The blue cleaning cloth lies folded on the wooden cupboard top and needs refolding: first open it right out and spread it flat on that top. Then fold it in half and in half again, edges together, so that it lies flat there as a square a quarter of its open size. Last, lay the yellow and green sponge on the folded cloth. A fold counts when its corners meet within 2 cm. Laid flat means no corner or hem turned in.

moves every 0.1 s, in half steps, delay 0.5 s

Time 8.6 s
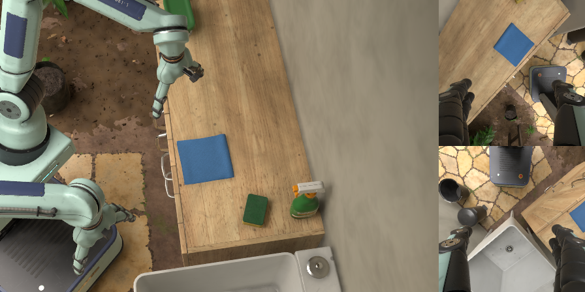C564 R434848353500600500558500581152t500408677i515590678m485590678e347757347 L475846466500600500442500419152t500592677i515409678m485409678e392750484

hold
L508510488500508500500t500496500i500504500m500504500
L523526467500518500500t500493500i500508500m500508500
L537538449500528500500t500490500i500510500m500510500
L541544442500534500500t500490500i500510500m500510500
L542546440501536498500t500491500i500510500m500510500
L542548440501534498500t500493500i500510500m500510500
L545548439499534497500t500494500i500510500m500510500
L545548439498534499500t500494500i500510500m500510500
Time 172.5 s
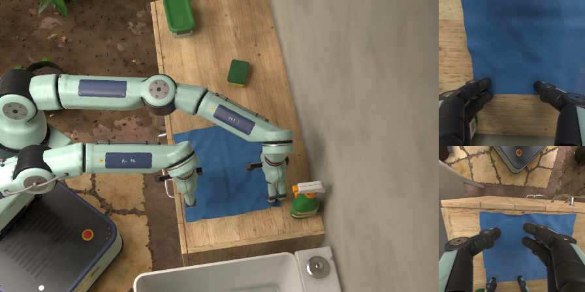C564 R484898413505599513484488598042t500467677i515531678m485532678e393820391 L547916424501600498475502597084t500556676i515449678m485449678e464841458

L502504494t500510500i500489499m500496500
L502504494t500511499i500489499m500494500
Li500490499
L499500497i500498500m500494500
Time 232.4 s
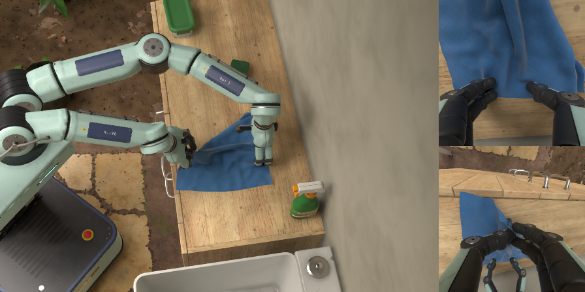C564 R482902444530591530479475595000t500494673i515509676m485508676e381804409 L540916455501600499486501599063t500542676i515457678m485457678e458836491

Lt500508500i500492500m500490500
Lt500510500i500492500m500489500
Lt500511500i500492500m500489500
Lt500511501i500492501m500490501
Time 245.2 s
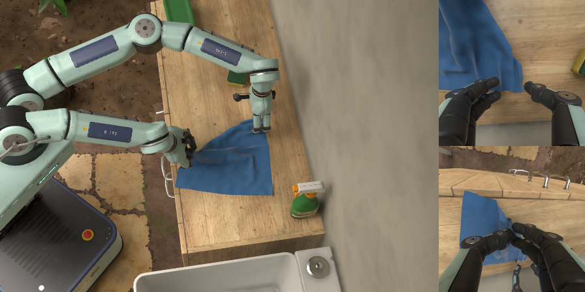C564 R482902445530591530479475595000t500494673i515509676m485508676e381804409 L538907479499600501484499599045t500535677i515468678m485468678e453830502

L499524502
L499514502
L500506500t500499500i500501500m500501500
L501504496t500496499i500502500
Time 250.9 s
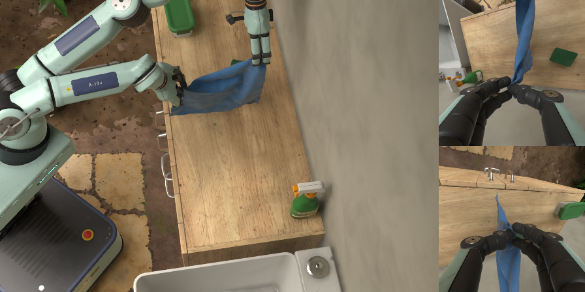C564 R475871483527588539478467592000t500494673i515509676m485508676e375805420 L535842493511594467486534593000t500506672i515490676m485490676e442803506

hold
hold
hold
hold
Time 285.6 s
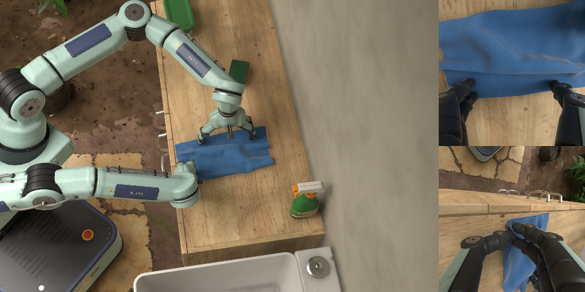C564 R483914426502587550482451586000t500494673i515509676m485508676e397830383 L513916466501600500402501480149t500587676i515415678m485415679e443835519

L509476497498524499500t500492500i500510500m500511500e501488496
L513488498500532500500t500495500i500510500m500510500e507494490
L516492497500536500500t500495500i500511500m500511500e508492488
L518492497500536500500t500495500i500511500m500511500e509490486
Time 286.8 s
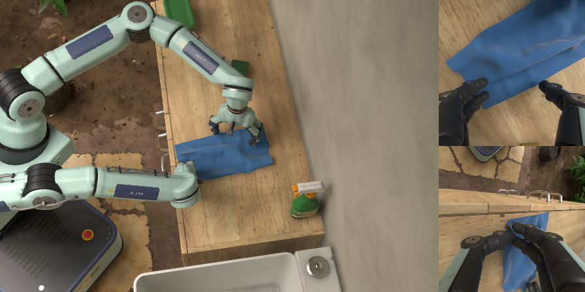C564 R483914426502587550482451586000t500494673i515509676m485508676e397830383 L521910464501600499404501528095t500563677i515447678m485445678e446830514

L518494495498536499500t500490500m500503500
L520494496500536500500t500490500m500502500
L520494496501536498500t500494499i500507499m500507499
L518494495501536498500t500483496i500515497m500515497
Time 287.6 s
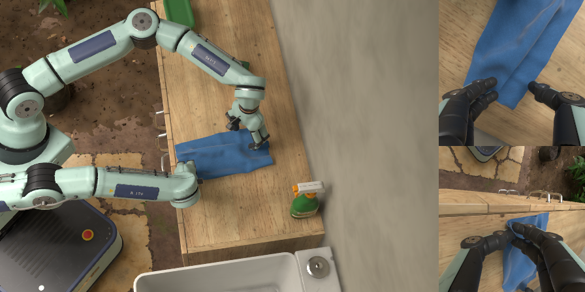C564 R483914426502587550482451586000t500494673i515509676m485508676e397830383 L529907462501600498432502573056t500542677i515463678m485463678e451828506

L520494496500536500500
L518494495500536500500
L518494495501536498500
L515496498501526498500
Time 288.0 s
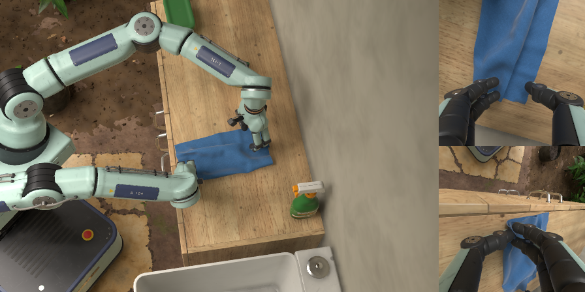C564 R483914426502587550482451586000t500494673i515509676m485508676e397830383 L533906462500600498453502588053t500539677i515463678m485463678e453827501

hold
L500498500500502500500
hold
L500498500
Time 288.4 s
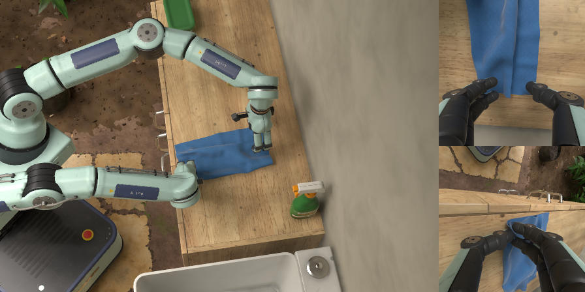C564 R483914426502587550482451586000t500494673i515509676m485508676e397830383 L537905461500600498479502598054t500539677i515463678m485462678e455828497

L502504501t500502500i500498500m500498500
L506518502t500504500i500495500m500496500
L507532504498500499500i500496500
L507540504
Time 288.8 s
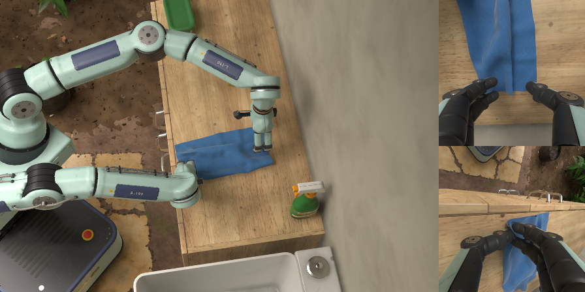C564 R483914426502587550482451586000t500494673i515509676m485508676e397830383 L538905461500600498484502599054t500539677i515462678m485462678e456827495

L503540503
L502534501
L500526500
L500514500e499516504
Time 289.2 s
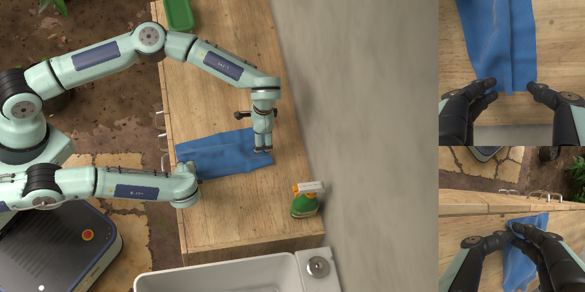C564 R483914426502587550482451586000t500494673i515509676m485508676e397830383 L539908461500600497484503599061t500542677i515459678m485459678e456830495

Lt500502500i500498500m500498500
L501504498t500504500i500497500m500497500
L499504496i500498500
L500504494t500507500i500496500m500494500
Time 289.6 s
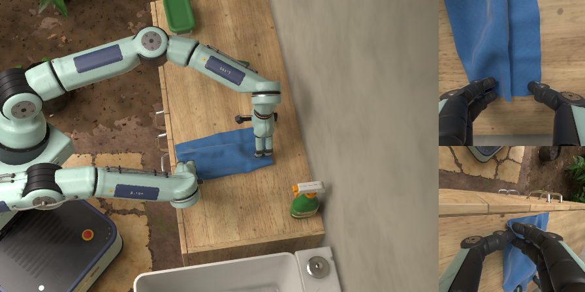C564 R483914426502587550482451586000t500494673i515509676m485508676e397830383 L540915462500600497484503599062t500543677i515459678m485458678e457834494

L500504494t500504500i500498500m500496501
L500504494500500500500t500507500i500495500m500493501
L500504494i500497500
L500504494500502500500t500508500i500495500m500491500
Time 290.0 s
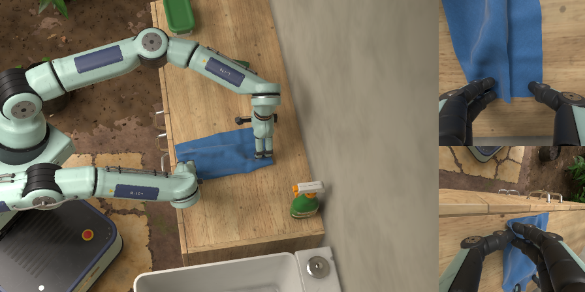C564 R483914426502587550482451585000t500494673i515509676m485508676e397830383 L540916461500600497484503599066t500545676i515457678m485457678e457835494

L500504492t500505500i500497500m500493500
L500504492t500508500i500495500m500489500
L500504494t500505501i500497500m500493500
L500504494t500507501i500494500m500490500
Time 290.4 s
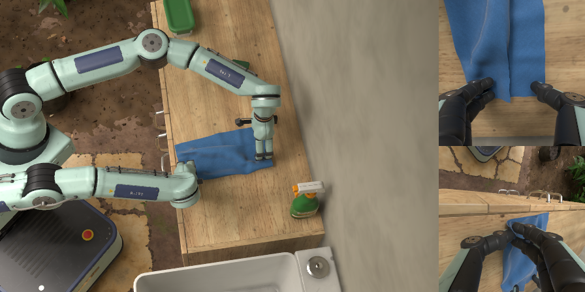C564 R483914426502587550482451586000t500494673i515509676m485508676e397830383 L540916460501600498484503599075t500551676i515453678m485453678e457835494

L499504496i500496500m500493500
L499506496t500508500i500494500m500491500
L499506496t500507500m500494500
L500506494t500511499i500493500m500492499
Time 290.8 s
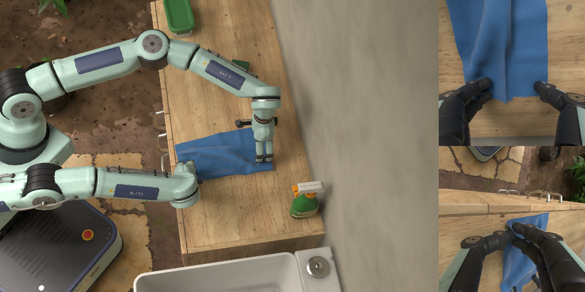C564 R483914426502587550482451586000t500494673i515509676m485508676e397830383 L540916459501600497485503599087t500556676i515449678m485445678e458835493

L500506494t500508499i500496500m500496500
Lt500510499i500494500m500494500
L501504496t500508499i500495500m500494500
hold
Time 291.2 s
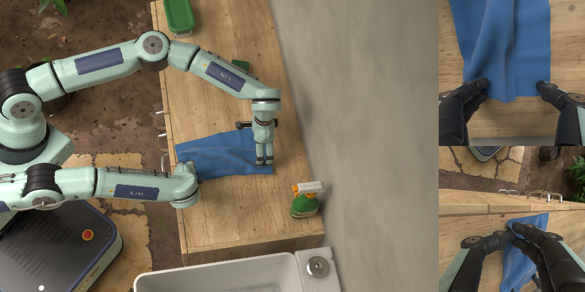C564 R483914426502587550482451586000t500494673i515509676m485508676e397830383 L540916457501600498485502599099t500562677i515443678m485437678e458835492

Lm500498500
Lt500502500m500501500
Lt500501500
L498504499t500494501i500503500m500502500
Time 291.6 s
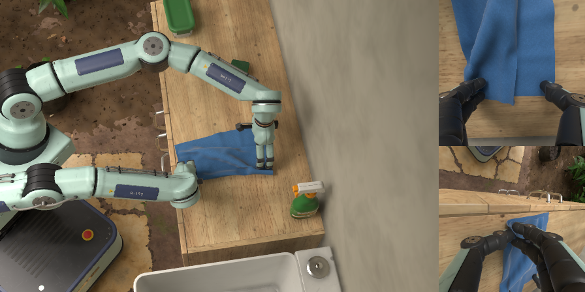C564 R483914426502587550482451586000t500494673i515509676m485508676e397830383 L540916456501600498485502599114t500570676i515436678m485431678e458835491

L499504497502500501500t500485501i500508500m500508501
L497502495504500501500t500476501i500515501m500515502
L499502491506500502500t500469499i500521500m500523501
L500502494508502502500t500473497i500520499m500524500
L501502496510504503500t500480497i500517498m500522499
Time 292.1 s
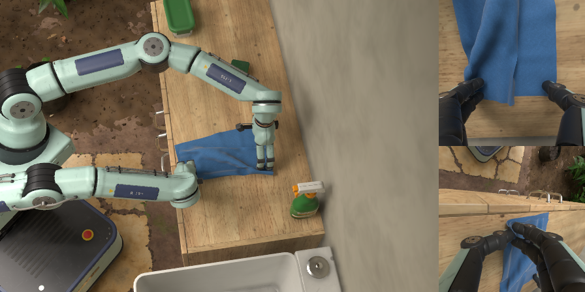C564 R483914426502587550482451585000t500494673i515509676m485508676e397830383 L540916456501600498484502599116t500572676i515435678m485430678e458835491

L503502497510504503500t500515501i500492500m500501500
L504502495510504503500t500517502i500491501m500498500
L502500494512504502500t500512502i500494501m500498501
L500500492512504502500t500498500i500503500m500502500
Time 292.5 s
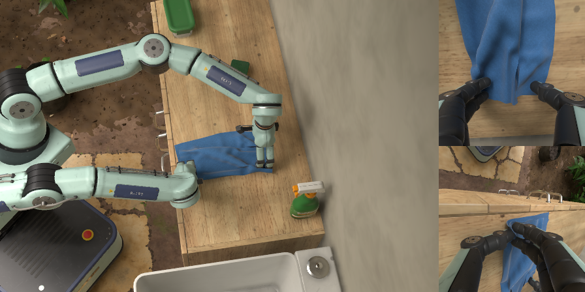C564 R483914426502587550482451586000t500494673i515509676m485508676e397830383 L541915454500600501485499599064t500539676i515456678m485448678e459834488

L501500490512504502500t500499500i500500499m500498501
L502500492510506503500t500504500i500495500m500493501
L502502492t500501500i500499500m500496501
L500504492504504501500t500502500i500498500m500493500
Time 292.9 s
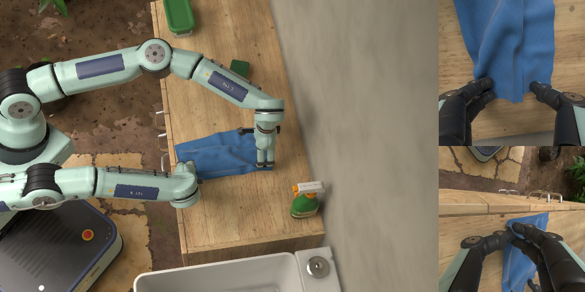C564 R483914427502587550482451586000t500494673i515509676m485508676e397830383 L541915454499600507488493599072t500549677i515453678m485455678e461833483

L500504492504504501500t500499500i500501500m500497500
L500504492504506501500t500499500m500500501
L500504492504506501500t500495500i500503500m500504501
L500504492504504501500t500498500i500502500m500501501
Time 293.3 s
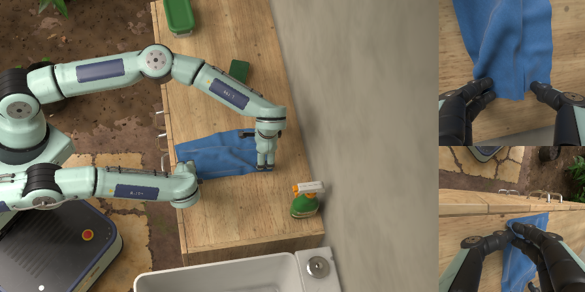C564 R483914426502587550482451586000t500494673i515509676m485508676e397830383 L542914452499599512491488599073t500549677i515452678m485455678e462833478

L500504492504504501500t500496500i500504500m500501500
L500504492504504501500t500495500i500505500m500501500
L500504492504506499500t500495499i500503500m500503500
L500504492t500487498i500509499m500510499
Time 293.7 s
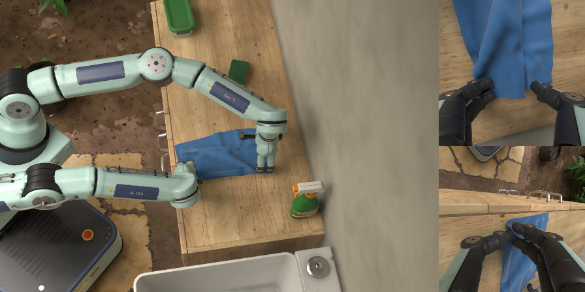C564 R483914426502587550482451586000t500494673i515509676m485508676e397830383 L542914451499599514495486599069t500548677i515454678m485457678e462833476

L500502494504504501500t500498500i500502500m500501501
L502502494504504501500t500498501i500504501m500501501
L502502494504506501500t500497500i500503500m500502500
L500504492t500484496i500511498m500510498
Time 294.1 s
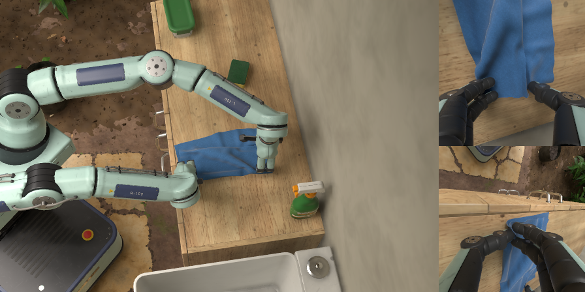C564 R483914426502587550482451586000t500494673i515509676m485508676e397830383 L543914449500599516498484599059t500542677i515459678m485462677e463833474

L500504492503504499500t500473491i500520495m500519495
L500502494503504499500t500472490i500522494m500521494
L499498496500504500500t500481494i500517496m500517496
L499500496494504500500t500494500i500508499m500508499
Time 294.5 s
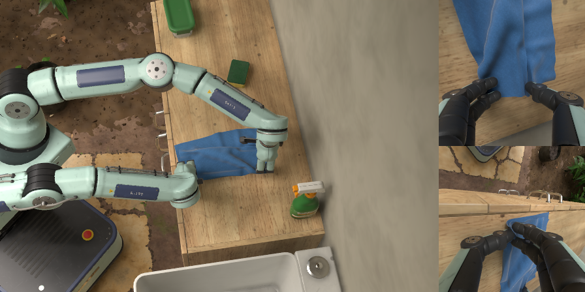C564 R483914426502587550482451586000t500494673i515509676m485508676e397830383 L543914448500598518501482598048t500537676i515464678m485468677e463833471

L500504500483502501500t500503504i500501502m500501502
L501506504479500502500t500507505i500497503m500497503
L500504506479500502500t500514506i500490504m500489504e494518538
L499504502485500500500t500521506i500484504m500482504
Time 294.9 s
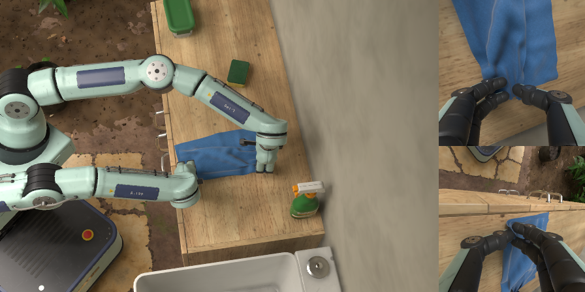C564 R483914426502587550482451586000t500494673i515509676m485508676e397830383 L543915447500598519504481598000t500506667i515487672m485489672e463833471

Lt500521505i500485503m500482503
L499504502t500519504
Lt500515503m500493501
L500504500t500510501i500496500m500495501
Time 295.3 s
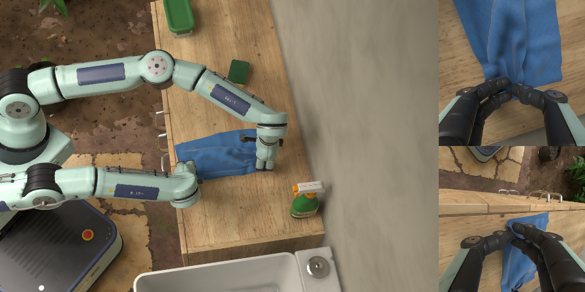C564 R483914426502587550482451585000t500494673i515509676m485508676e397830383 L543915447500600506505494600003t500511671i515485675m485487675e462835477

Lt500505501m500495502
Lt500505500i500499500
L500504500497500501500t500499500i500498501m500497501
L501506503494500500500t500498499i500499500m500499500
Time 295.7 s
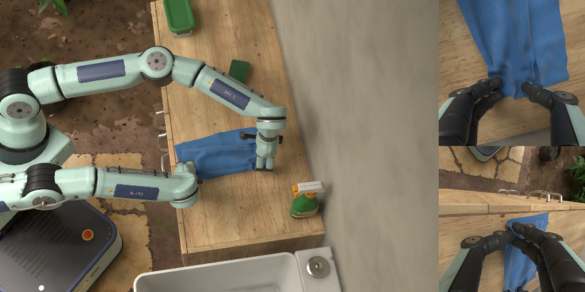C564 R483914426502587550482451586000t500494673i515509676m485508676e397830383 L543915447500600503505497600040t500534677i515472678m485472677e462835479

Lt500494499i500502500m500502500
L500506500497500501500t500489498i500507499m500507499
L499506496t500481495i500514496m500514496
L498506493t500473490i500521493m500521493
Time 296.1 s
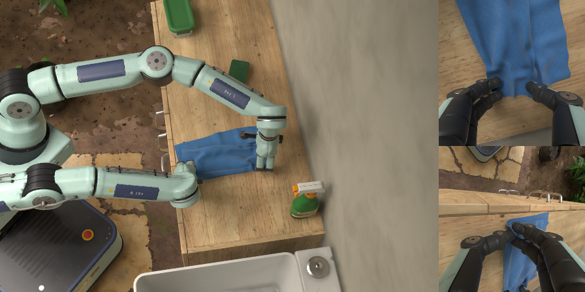C564 R483914426502587550482451585000t500494673i515509676m485508676e397830383 L543915447500600502505498600047t500540677i515469678m485471678e462835479

L498504493t500477492i500519494m500519494
L498500493t500489497i500511498m500511498
L500498492t500497502i500505501m500505501
L500500492t500502503i500501502m500501502
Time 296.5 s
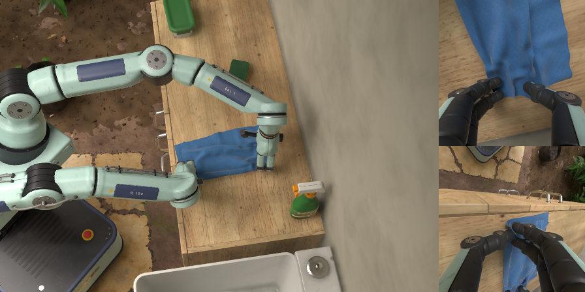C564 R483914426502587550482451585000t500494673i515509676m485508676e397830383 L544915447500600500505500600029t500528675i515476677m485477676e462836480

L500502494t500502503
L498502493t500502502i500500501m500500501
L498502493t500502502i500500501m500499502
L500502494498500499500
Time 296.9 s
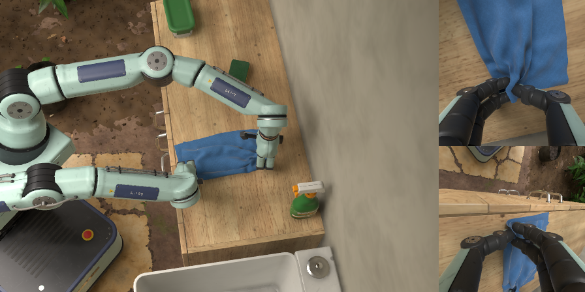C564 R483914426502587550482451586000t500494673i515509676m485508676e397830383 L543916446500600500505500600000t500511670i515490674m485491673e462836479

L500504494t500495499i500505499m500504499
L500504494t500491497i500508497m500508497
L499504491t500483492i500514494m500514494
L499504491t500482491i500515494m500516493
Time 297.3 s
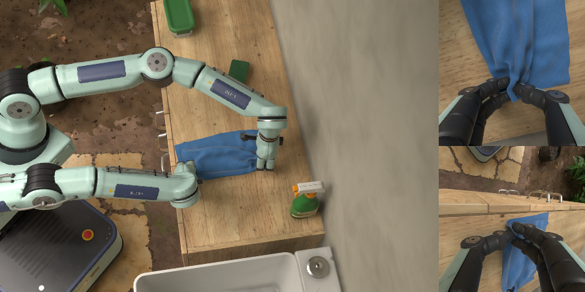C564 R483914426502587550482451586000t500494673i515509676m485508676e397830383 L543916445500600500505500600001t500514673i515489676m485491675e462836478

L498504493t500481491i500515494m500516493
L500504494t500480490m500517493
Lm500517492
Lt500479489i500515493
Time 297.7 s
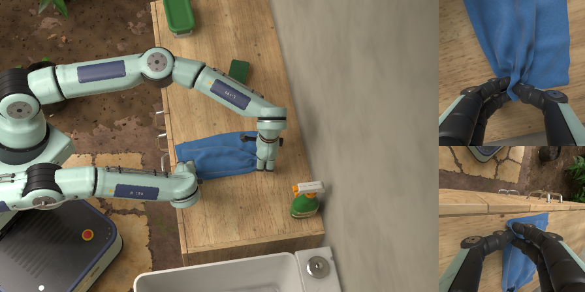C564 R483914426502587550482451586000t500494673i515509676m485508676e397830383 L543916443500600499505501600000t500511673i515494674m485493675e462836478

hold
hold
L499494502
L499486504
